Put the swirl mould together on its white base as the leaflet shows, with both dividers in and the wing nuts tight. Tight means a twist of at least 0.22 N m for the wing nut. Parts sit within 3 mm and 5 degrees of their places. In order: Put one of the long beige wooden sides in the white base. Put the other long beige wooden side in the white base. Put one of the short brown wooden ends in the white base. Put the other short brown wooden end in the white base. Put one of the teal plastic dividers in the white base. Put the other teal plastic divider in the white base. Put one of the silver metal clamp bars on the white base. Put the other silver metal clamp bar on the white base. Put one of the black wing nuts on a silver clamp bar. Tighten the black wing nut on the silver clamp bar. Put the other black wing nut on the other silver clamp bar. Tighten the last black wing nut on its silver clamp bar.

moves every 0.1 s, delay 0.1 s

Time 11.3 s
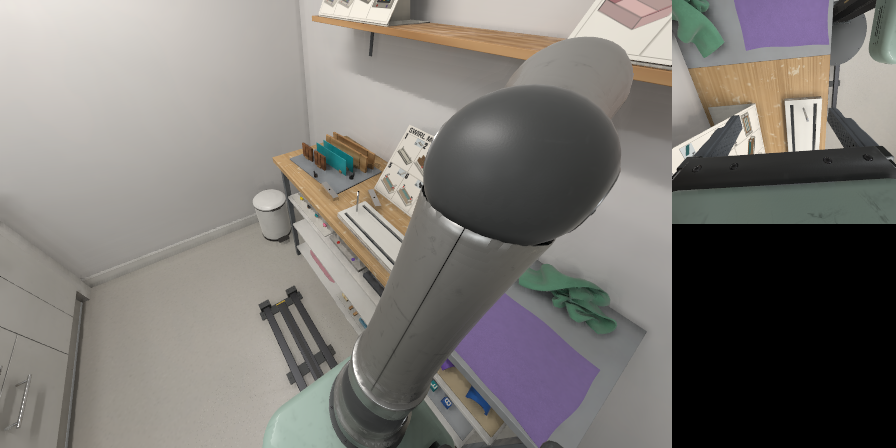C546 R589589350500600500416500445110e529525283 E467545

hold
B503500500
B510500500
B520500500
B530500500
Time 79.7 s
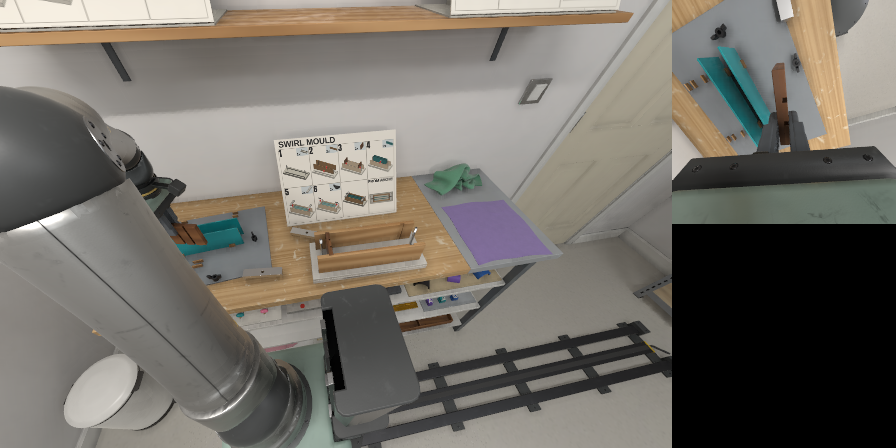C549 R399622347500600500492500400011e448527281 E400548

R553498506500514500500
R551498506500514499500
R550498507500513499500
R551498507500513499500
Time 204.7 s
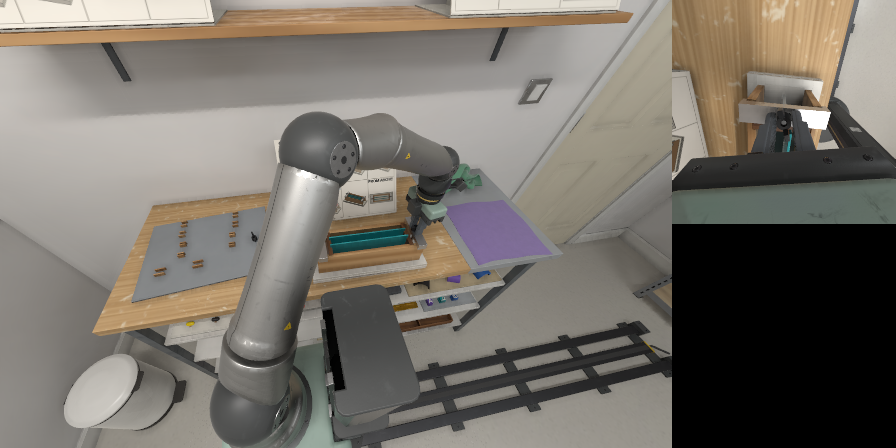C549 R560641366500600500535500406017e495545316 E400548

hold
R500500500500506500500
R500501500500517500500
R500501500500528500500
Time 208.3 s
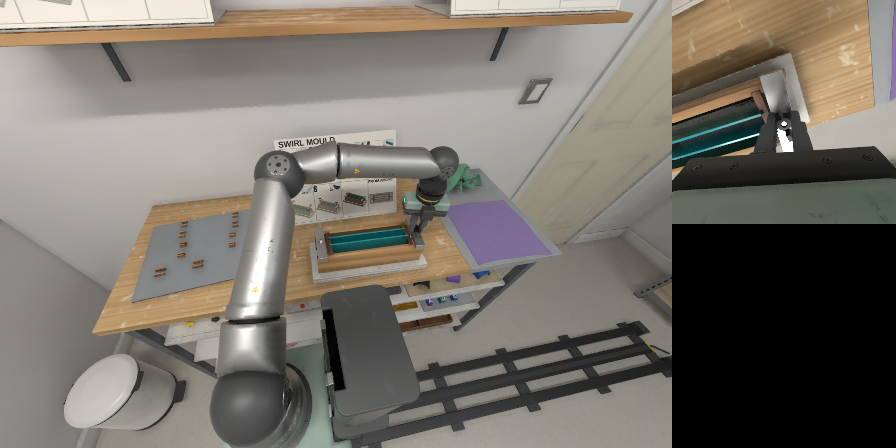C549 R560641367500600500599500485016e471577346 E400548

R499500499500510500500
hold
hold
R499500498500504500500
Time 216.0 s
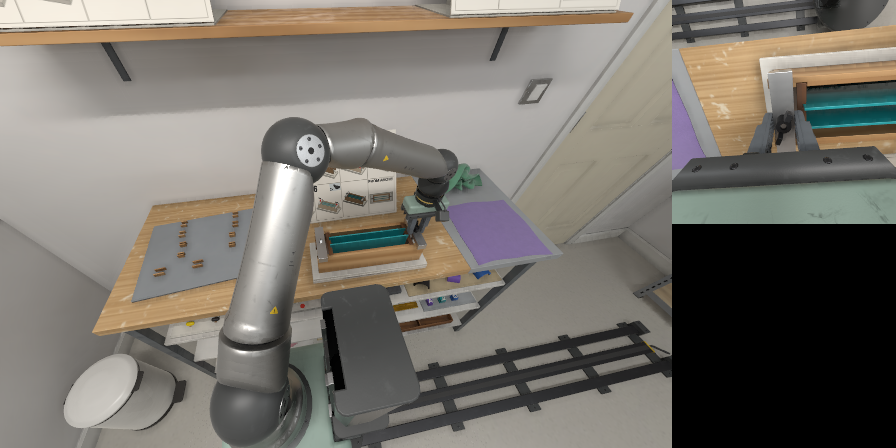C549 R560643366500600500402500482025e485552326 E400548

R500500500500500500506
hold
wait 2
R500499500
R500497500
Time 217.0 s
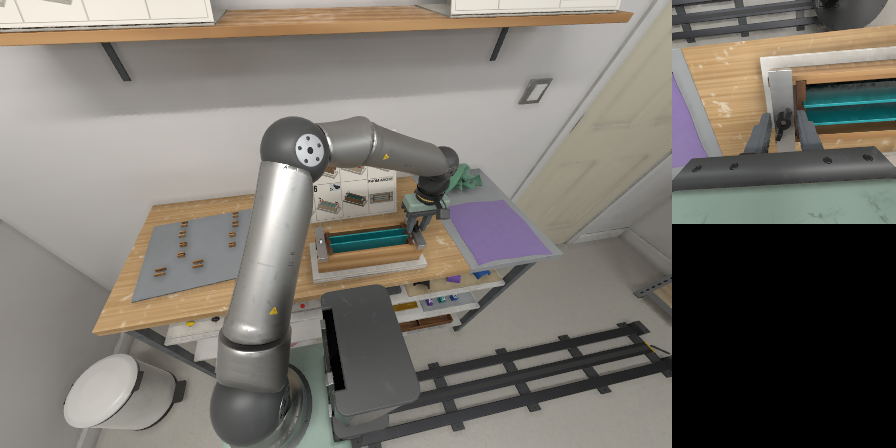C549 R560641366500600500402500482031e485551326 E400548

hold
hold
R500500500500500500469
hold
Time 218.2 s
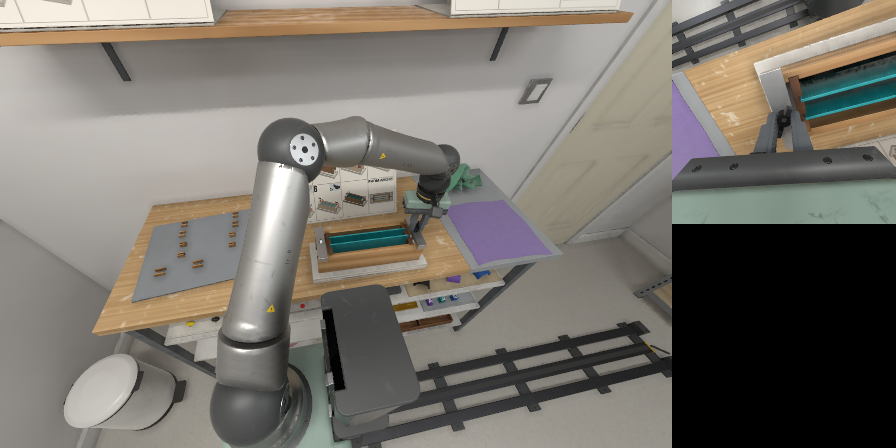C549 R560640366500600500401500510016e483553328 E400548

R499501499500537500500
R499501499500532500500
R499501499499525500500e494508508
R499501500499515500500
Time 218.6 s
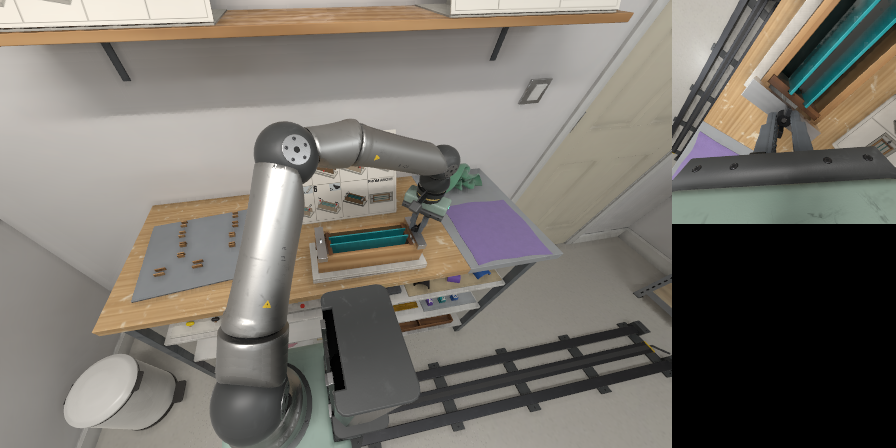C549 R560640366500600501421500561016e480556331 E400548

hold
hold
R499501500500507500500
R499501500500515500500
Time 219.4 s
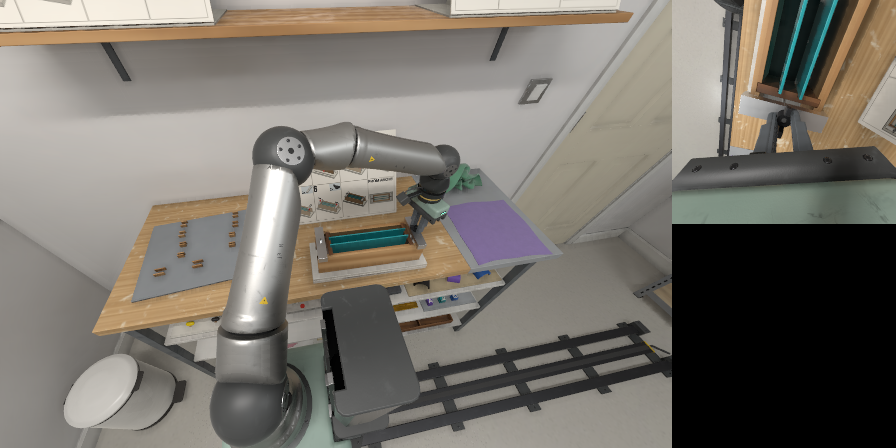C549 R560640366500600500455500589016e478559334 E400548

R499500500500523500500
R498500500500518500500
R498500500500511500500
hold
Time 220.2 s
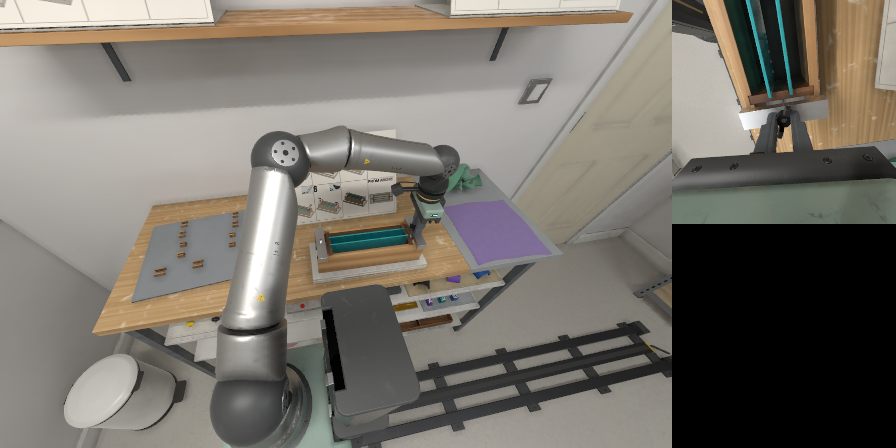C549 R560640366501600500493500600016e476562337 E400548

R499500500500511501500
R499500500500510500500
R499500500500508500500
R499500500500505500500
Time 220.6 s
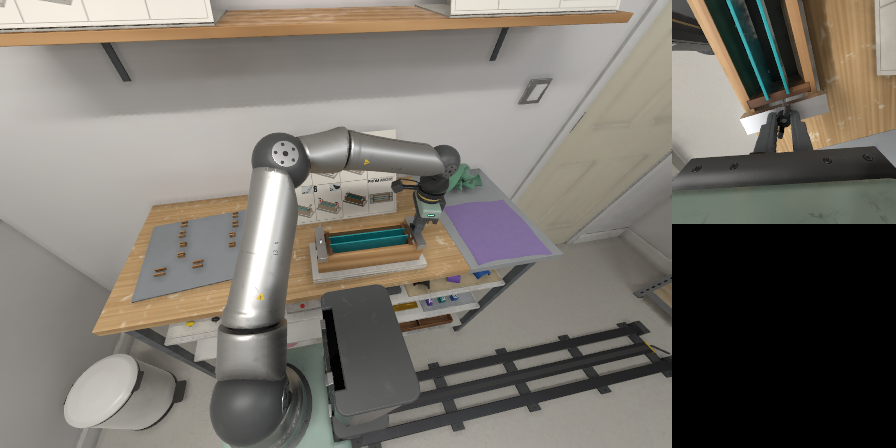C549 R560640366500600500507500600016e476563338 E400548

hold
hold
R499500500500506501500
R499500501500510501500
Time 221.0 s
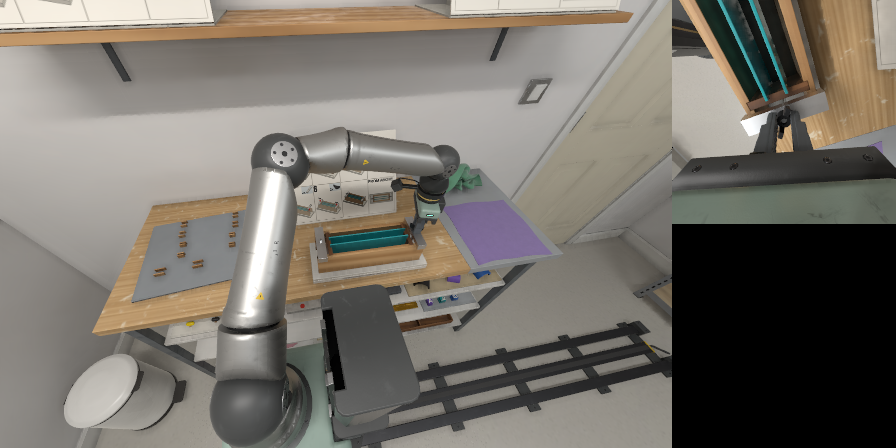C549 R560640366501600500511500599016e476564338 E400548

R499500501500507500500
hold
hold
R499500501500506500500e499504503
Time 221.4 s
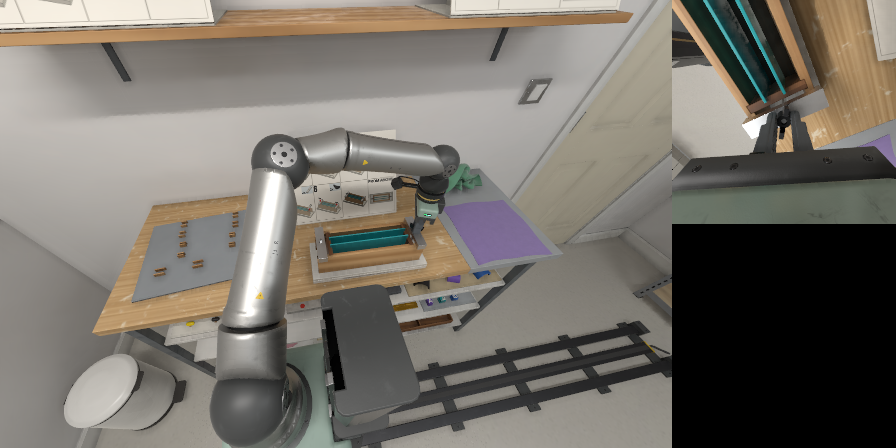C549 R560640366500600500520500598016e475564339 E400548

R499500501500512500500
R500500501501517500500
R500501501501520500500
R500501501500521500500
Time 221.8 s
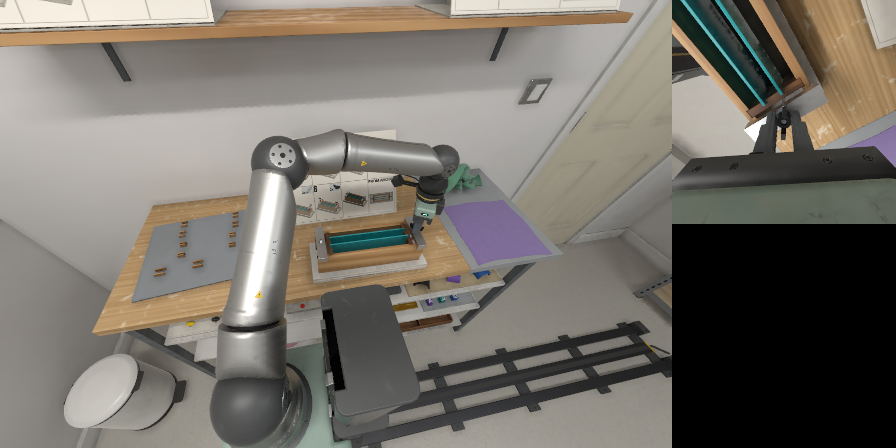C549 R560640366500600500536500593017e475566340 E400548

R500501501500522500500e498509506
R500501501500522500500
R500501501500521500500
R500501500500518500500
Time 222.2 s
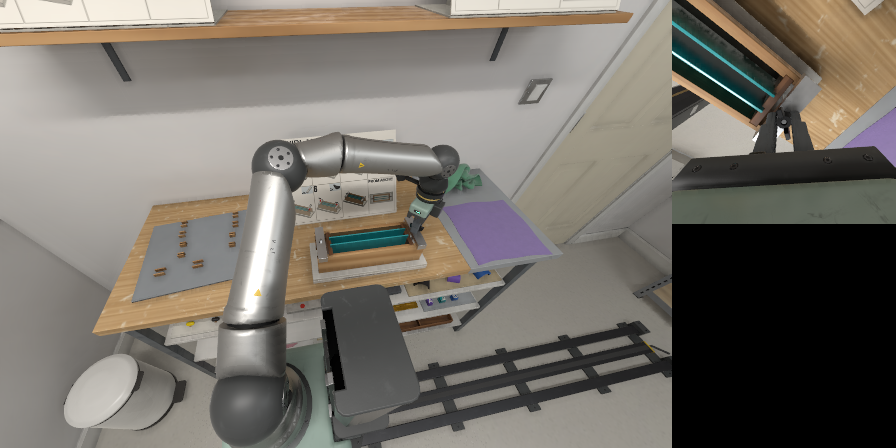C549 R559640367500600500564500577017e474569342 E400548

R501501500500513500500
R500501500500507500500
R500501500500503500500
hold
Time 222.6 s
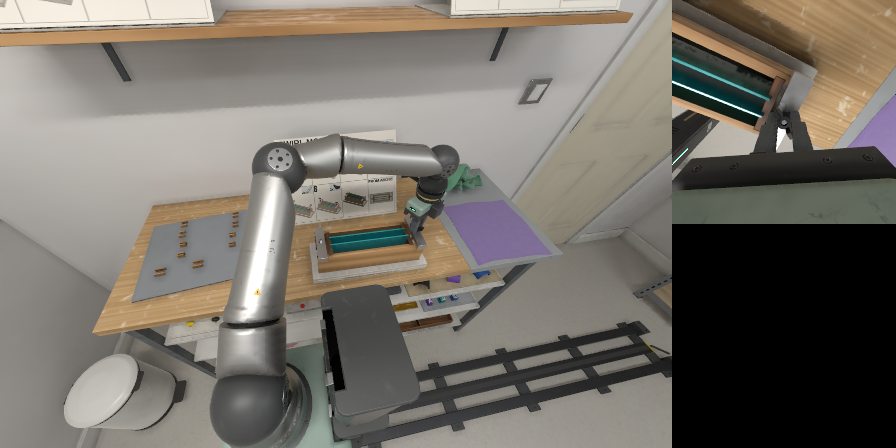C549 R559640367500600500578500563016e473570342 E400548

hold
R500501500500503500500
R500501500500505500500
R500501500500507500500
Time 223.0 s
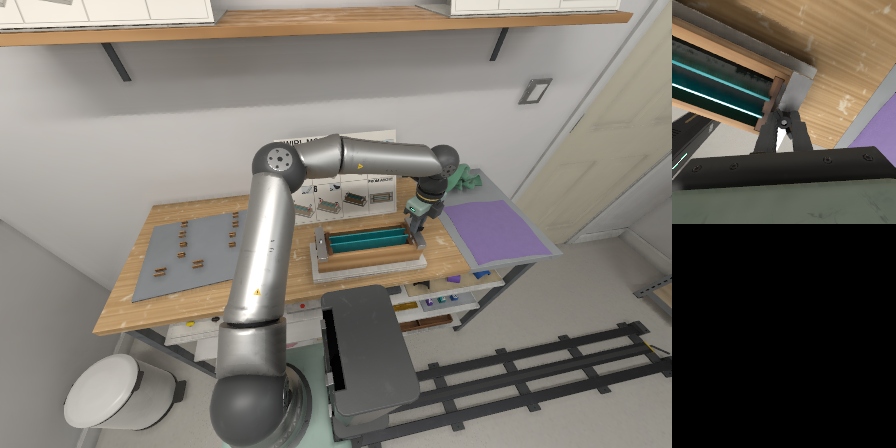C549 R559640367500600500579500561016e473570342 E400548

R500500500500509500500
R500500500500508500500
R500500500500506500500
R500500500500504500500
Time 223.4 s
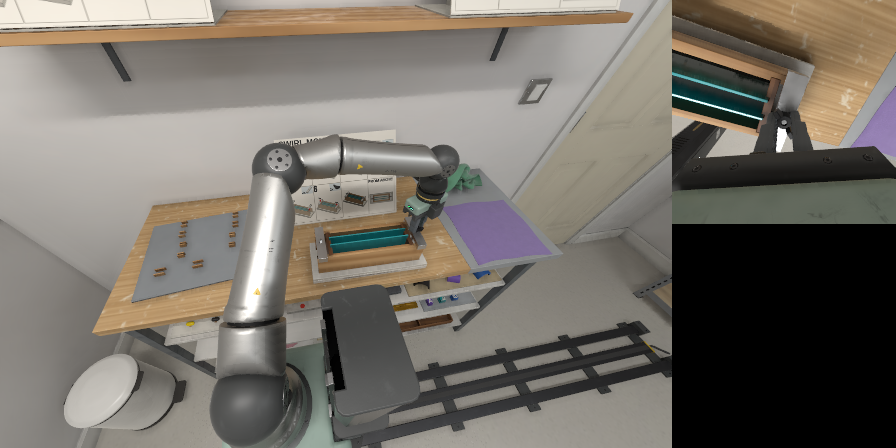C549 R559640367500600500585500553016e473571343 E400548

hold
hold
R500500500500501500522
hold
hold
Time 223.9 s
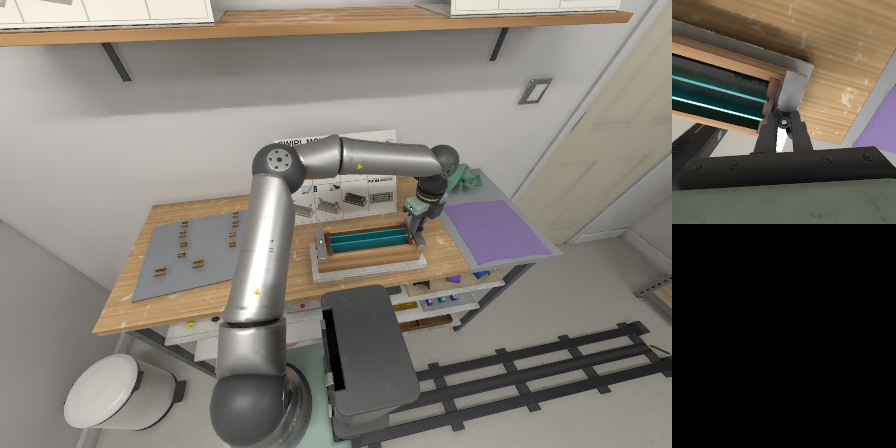C549 R559640367500600500586500551021e473571343 E400548

R500500500500501500500
hold
hold
R500496500e499502501
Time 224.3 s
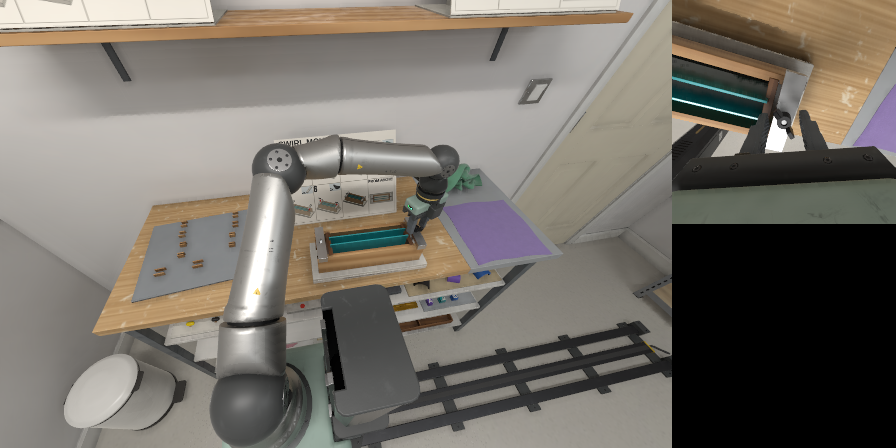C549 R559640367500600500586500550038e473571343 E400548

R500491500
R500485500
R499478500500499500500
R493474500500496500500
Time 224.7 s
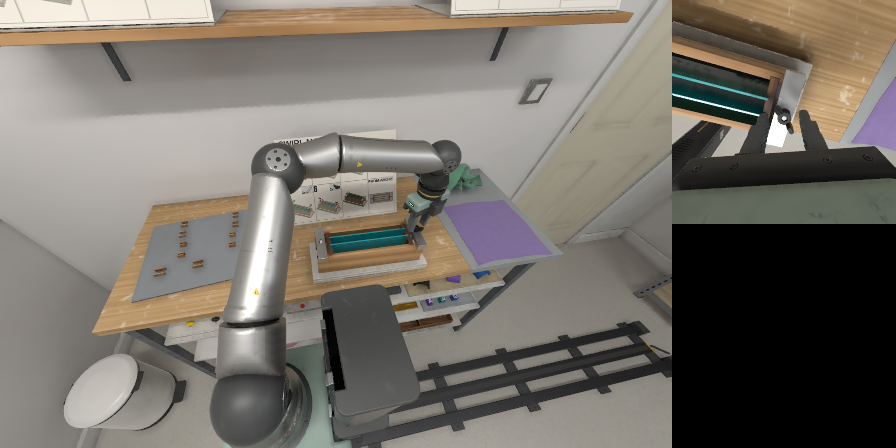C549 R559638367500600500586500550038e473570342 E400548

R485474501500491500500
R477483501500487500500
R472494502500484500500e476490493
R470500503500482500500e475492493
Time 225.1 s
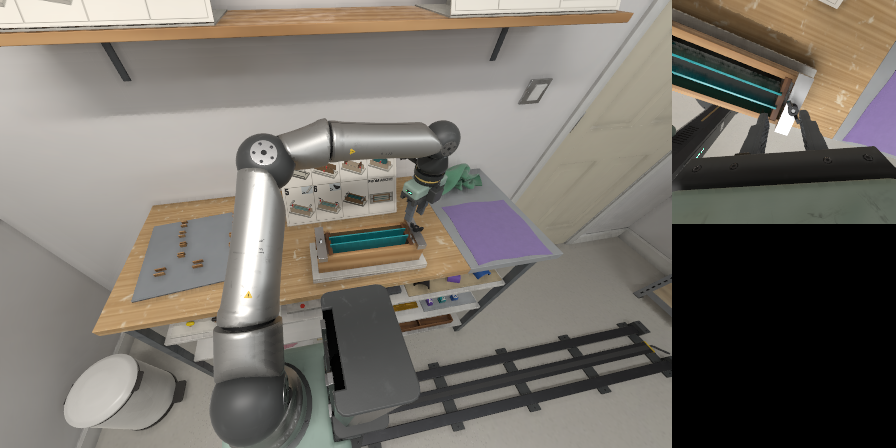C549 R553626367500600500579500561038e467564338 E400548

R470501503500482500500e476491492
R470500502500483500500
R470500503500483500500
R471501502499482500500
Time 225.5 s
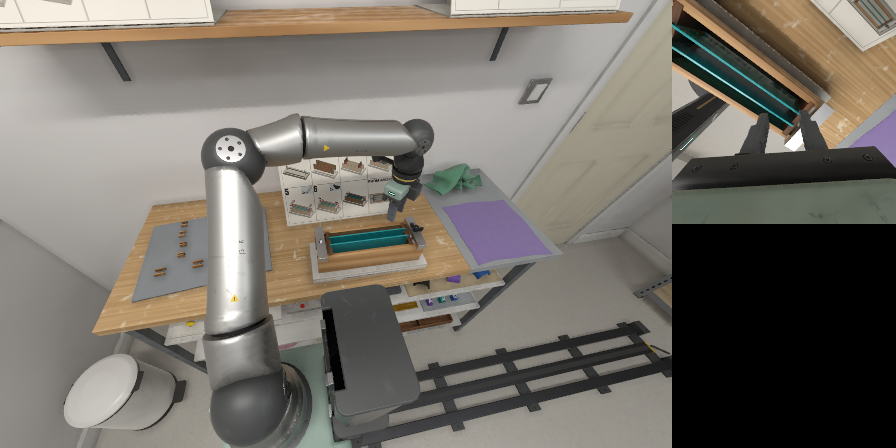C549 R540626368501600501560499580038e456559334 E400548

R471501503499482500500
R470501504500482501500
R470500504500483501500e481492487
R471501503500483500500e481494487
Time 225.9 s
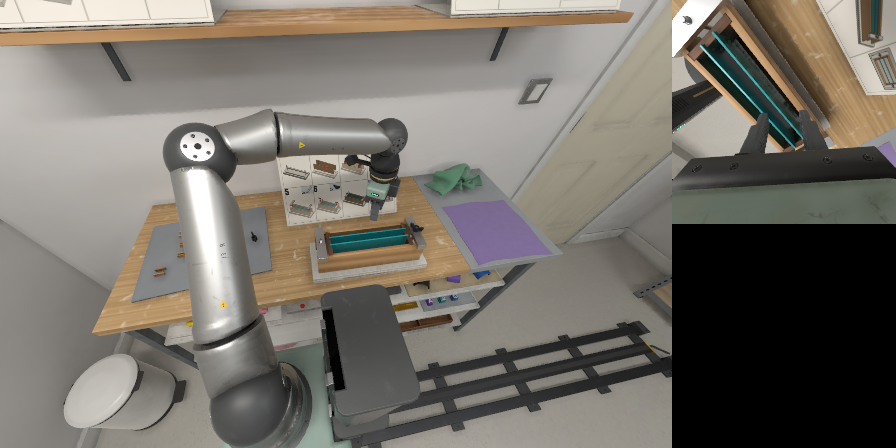C549 R526627369500600500535500594038e447554328 E400548

R470501503500482500500e482492485
R471501502500482500500
R470501503500483500500
R470501503500483500500
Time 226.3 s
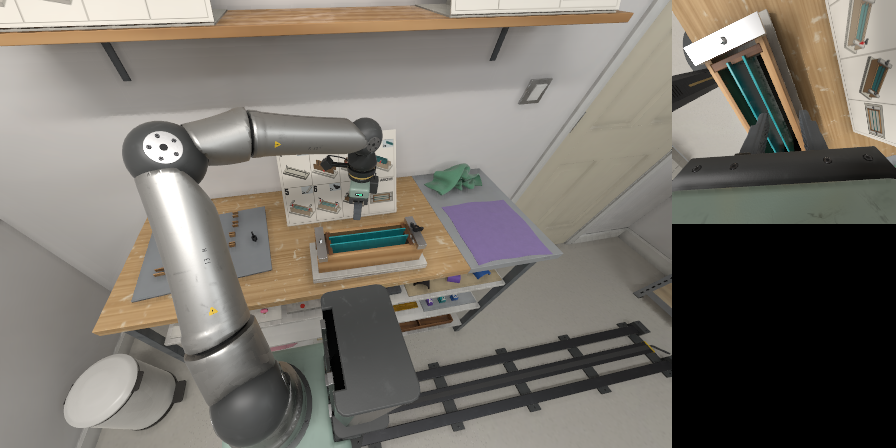C549 R513627370500600500508499600038e439551321 E400548

R470501502499482500500
R471500503499482500500
R471501504500483500500e488495486
R470501503500483501500e488495486
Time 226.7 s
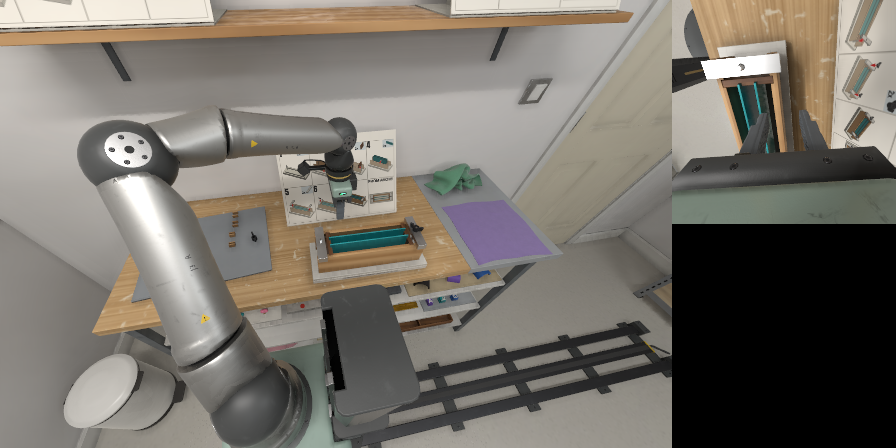C549 R500627371501600500481500598038e433547314 E400548

R471501502500484500500e490495486
R483501501500490500500
hold
R500500501
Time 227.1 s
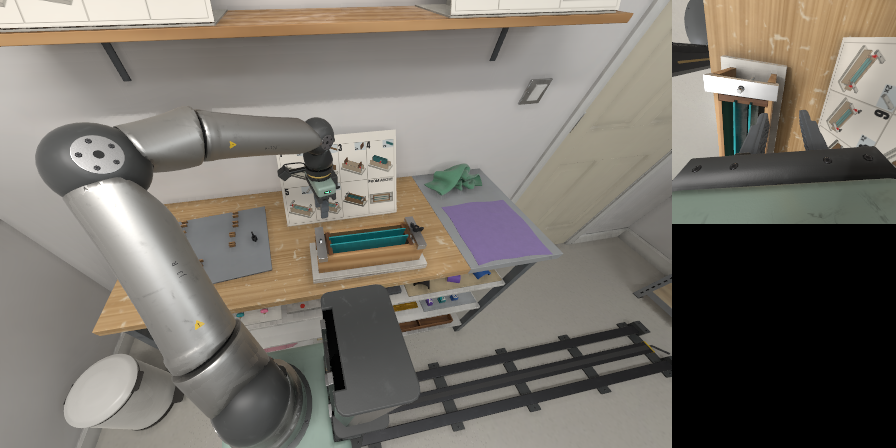C549 R489628372501600500460500592038e429546308 E400548

hold
R500500500
hold
R493500500500496500500
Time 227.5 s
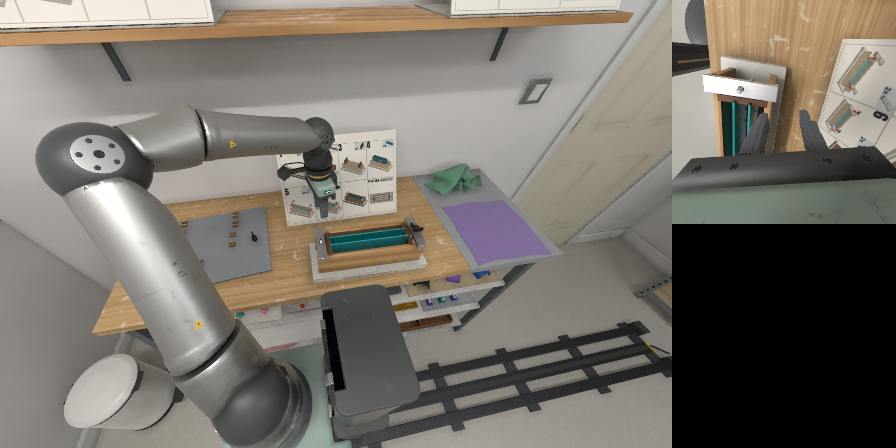C549 R488628372500600500460500591038e429545308 E400548

R481501501500488500500
R472501502500483500500
R470501502500483500500
R470501502500483500500
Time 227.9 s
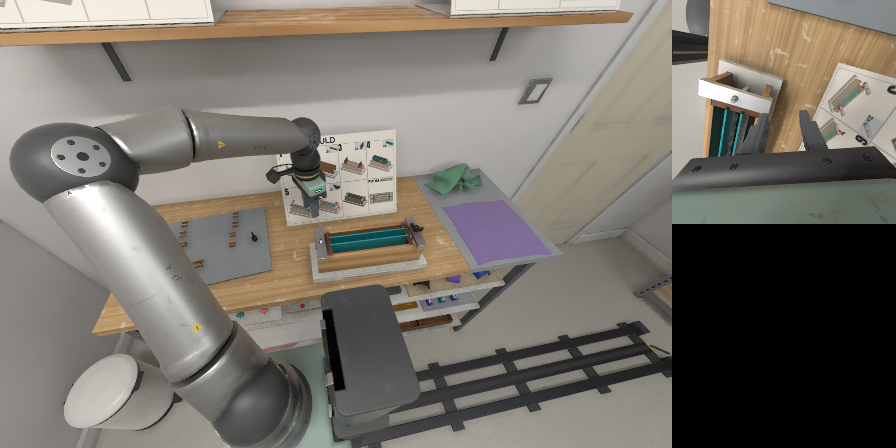C549 R479628372500600500443500582038e428544304 E400548

R469501502500482500500e492498487
R469501502500482500500
R471501502500482500500
R471500503500482500500
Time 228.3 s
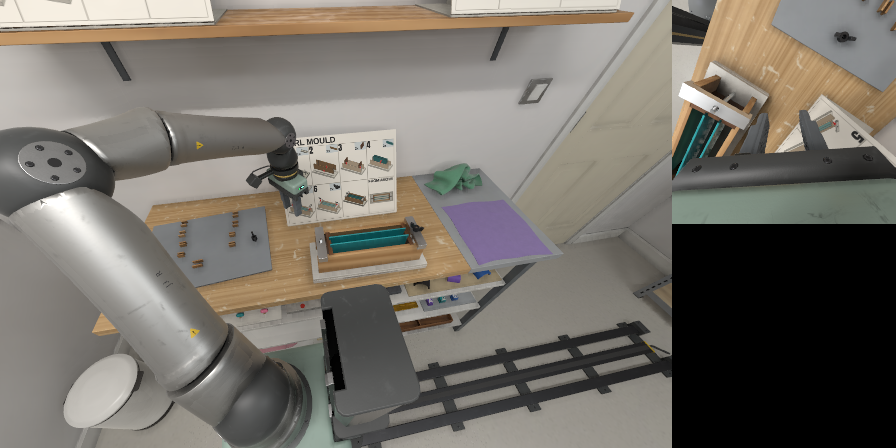C549 R466629373500600500423500564038e425542298 E400548

R470500503500483500500
R469501503500483500500
R470501503500482501500
R470502503500482501500
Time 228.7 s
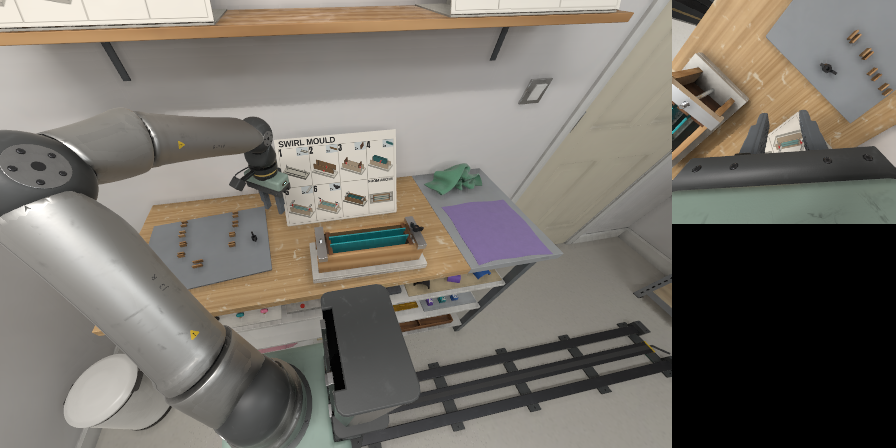C549 R454629374501600500410500543038e424541294 E400548

R470502503500483500500e493502496
R470505503500483500500
R470509503500482500500
R473517503500483500500
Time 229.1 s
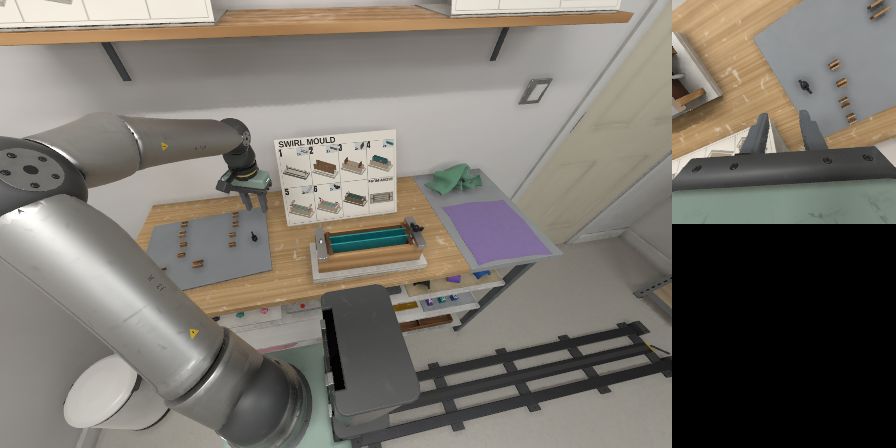C549 R439631375500600500401500514038e422541292 E400548

R474527503500484500500
R480536502500488500500
R489542500500494501500
R495544499500497501500e488516514
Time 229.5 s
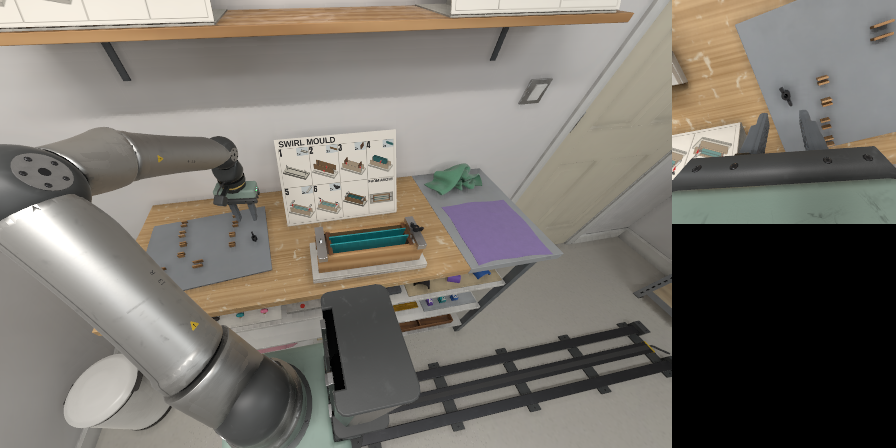C549 R429644376500600500400500492038e418545295 E400548

R499541500501499500500
R500535500
R501528501
R500521501
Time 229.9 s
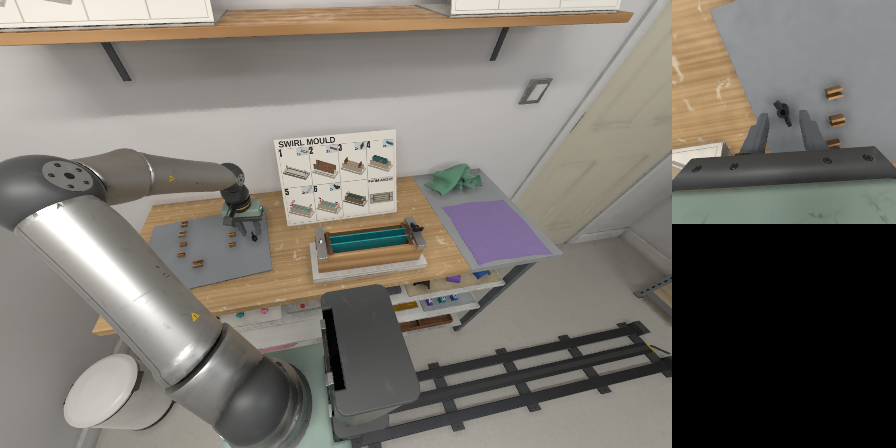C549 R428661376500600500400500491038e413552302 E400548

R500514500
R500508500
hold
hold
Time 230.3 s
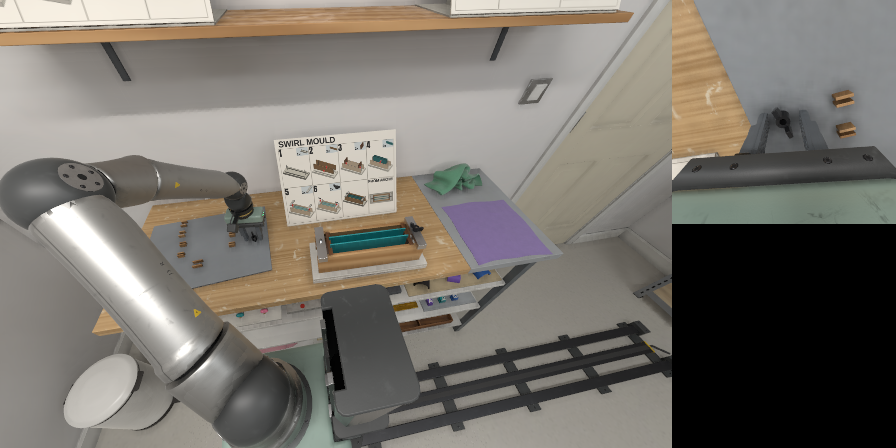C549 R428667376500600501400500491038e412555305 E400548

hold
R501500500500497500492
R502501500500494500462
R502500500500495500500
hold
